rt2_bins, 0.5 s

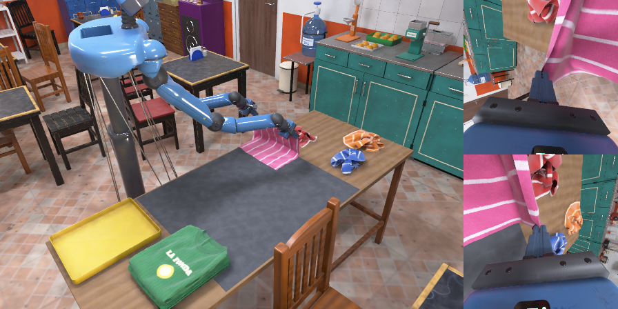R 789 -276 958, 67 24 -71, 67 22 71, 2. L 683 26 977, 68 21 -70, -66 -23 -71, 2. Base. Camera -120 -1742 1981, 28 78 -56, 93 -36 -3

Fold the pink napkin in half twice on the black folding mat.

0 101 119 104 123 137 127 246 98 123 98 128 139 131 255 128 128 128
